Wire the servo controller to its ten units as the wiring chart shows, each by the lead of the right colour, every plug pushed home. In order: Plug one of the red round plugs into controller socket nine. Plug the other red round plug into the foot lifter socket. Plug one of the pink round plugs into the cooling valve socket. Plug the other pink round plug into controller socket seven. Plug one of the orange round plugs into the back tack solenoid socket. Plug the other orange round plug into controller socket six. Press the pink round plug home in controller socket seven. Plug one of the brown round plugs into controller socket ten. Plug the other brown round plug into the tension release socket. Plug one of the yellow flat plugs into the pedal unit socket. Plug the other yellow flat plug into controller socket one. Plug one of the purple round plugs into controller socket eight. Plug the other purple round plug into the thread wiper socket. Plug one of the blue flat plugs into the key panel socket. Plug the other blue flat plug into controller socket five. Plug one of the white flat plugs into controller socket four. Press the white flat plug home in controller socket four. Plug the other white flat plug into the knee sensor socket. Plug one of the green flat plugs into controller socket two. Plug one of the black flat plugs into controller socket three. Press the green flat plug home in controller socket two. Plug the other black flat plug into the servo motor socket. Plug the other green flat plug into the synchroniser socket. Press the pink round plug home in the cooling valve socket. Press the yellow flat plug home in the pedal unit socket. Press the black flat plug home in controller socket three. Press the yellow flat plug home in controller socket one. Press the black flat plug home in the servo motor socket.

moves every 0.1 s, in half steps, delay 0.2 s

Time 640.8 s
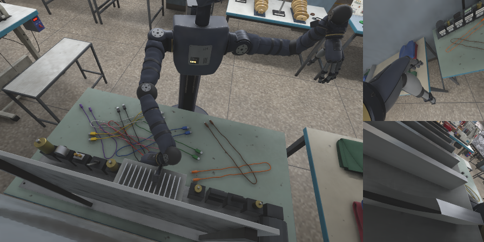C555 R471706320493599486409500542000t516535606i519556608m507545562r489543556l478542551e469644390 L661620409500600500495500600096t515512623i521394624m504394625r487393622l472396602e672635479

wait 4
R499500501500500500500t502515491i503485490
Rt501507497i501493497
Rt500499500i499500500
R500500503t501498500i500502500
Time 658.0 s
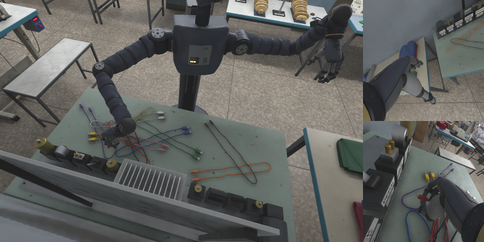C555 R419706352488597478412500548002t517534606i519557608m507545563r490543556l478542551e413642420 L661620409500600500495500600096t515512623i521394624m504394625r487393622l472396602e672635479

R489500503
R487500501500500500500
R487500501
R489500503
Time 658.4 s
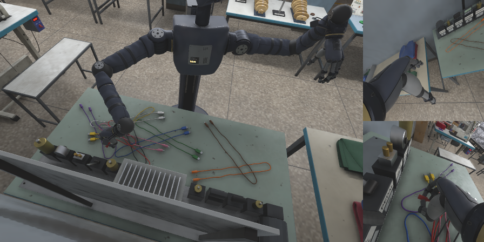C555 R417706353487597477413500549002t517534606i519557608m507545563r490543556l478542551e412642421 L661620409500600500495500600096t515512623i521394624m504394625r487393622l472396602e672635479

R489500503t501508497i501492495
R489500503
R487500501
R487502501
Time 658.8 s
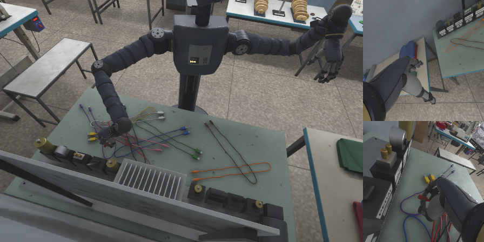C555 R414706353487597477413500549002t518534606i519556607m507545563r490543556l478542551e411641422 L661620409500600500495500600096t515512623i521394624m504394625r487393622l472396602e672635479

R489502503
R489500503
R487498501
R487500501
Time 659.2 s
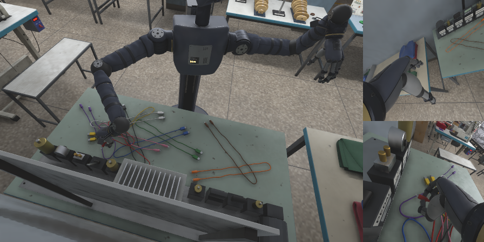C555 R412706353487597477413500549002t518534607i519556607m507545563r490543556l478542551e410641423 L661620409500600500495500600096t515512623i521394624m504394625r487393622l472396602e672635479

R487500501
R489500503
R489500503
R489500503
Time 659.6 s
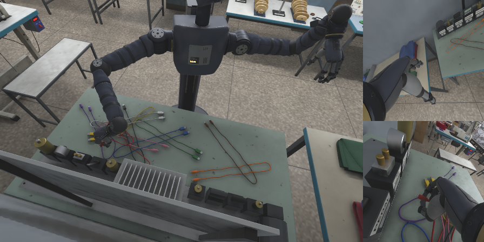C555 R409706354487597477413500549002t518534607i519556607m507545563r490543556l478542551e410641424 L661620409500600500495500600096t515512623i521394624m504394625r487393622l472396602e672635479

R489500503
R489500503
R487500501
R487500501
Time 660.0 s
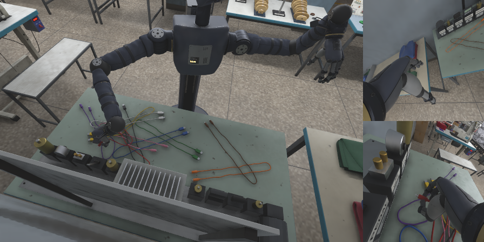C555 R407706354487597477413500549002t518534607i519556607m507545563r490543556l478542551e409641425 L661620409500600500495500600096t515512623i521394624m504394625r487393622l472396602e672635479

R489500503
R489500503
R487500501
R487500501
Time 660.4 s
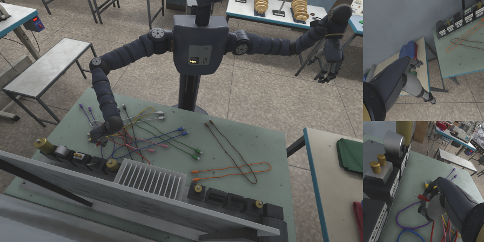C555 R404706355487597477413500549002t518534607i519556607m507545563r490543556l478542551e408640426 L661620409500600500495500600096t515512623i521394624m504394625r487393622l472396602e672635479

R487500504
R489500506
R489500503
R490500501t501509495i501493496
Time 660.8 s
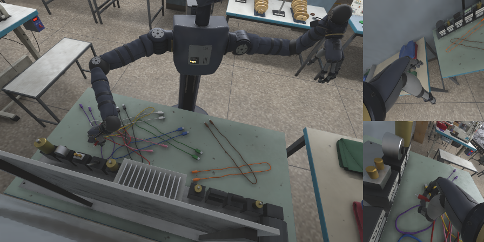C555 R402706355487597477413500549002t518534607i519556607m507545563r490543556l478542551e407640427 L661620409500600500495500600096t515512623i521394624m504394625r487393622l472396602e672635479

R487500501
R490500501
hold
hold
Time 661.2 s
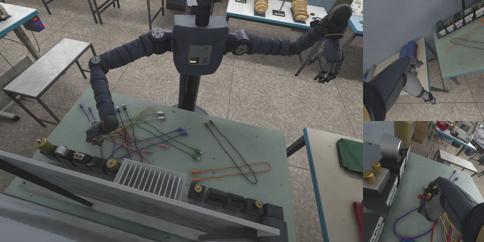C555 R399706355487597477413500549002t518534606i519557607m507545563r490543556l478542551e407640428 L661620409500600500495500600096t515512623i521394624m504394625r487393622l472396602e672635479

hold
hold
hold
hold
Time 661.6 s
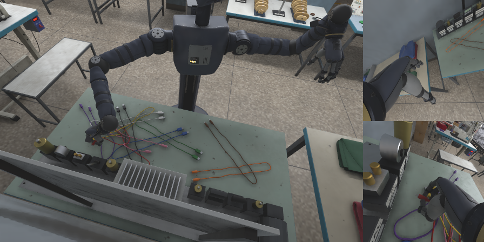C555 R399706355487597477413500549002t518534606i519557607m507545563r490543556l478542551e407640428 L661620409500600500495500600096t515512623i521394624m504394625r487393622l472396602e672635479

hold
hold
hold
hold
hold
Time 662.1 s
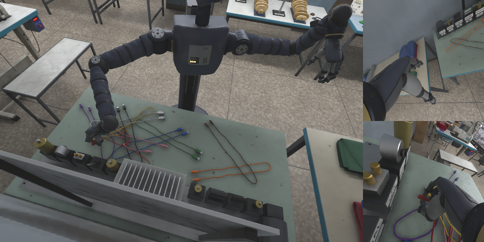C555 R399706355487597477413500549002t518534606i519557607m507545563r490543556l478542551e407640428 L661620409500600500495500600096t515512623i521394624m504394625r487393622l472396602e672635479

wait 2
R496500501
R490500501
R487500501
R489500503
R489502503500498500500
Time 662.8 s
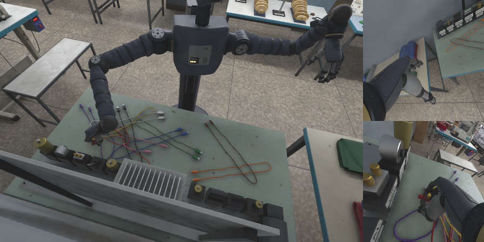C555 R398706355487597477413500549002t518534606i519557607m507545563r490543556l478542551e406640429 L661620409500600500495500600096t515512623i521394624m504394625r487393622l472396602e672635479

R489502503
R487500501
R487500501
R489500503
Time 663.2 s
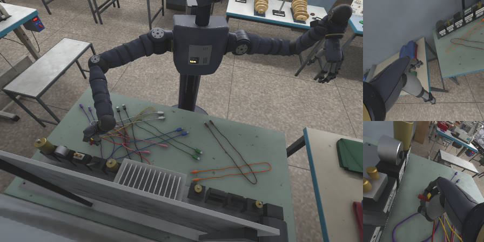C555 R396706356487597477412500548002t518534606i519557607m507545563r490543556l478542551e406640430 L661620409500600500495500600096t515512623i521394624m504394625r487393622l472396602e672635479

R489500503500498500500
R489500503
R489500503
R489500503
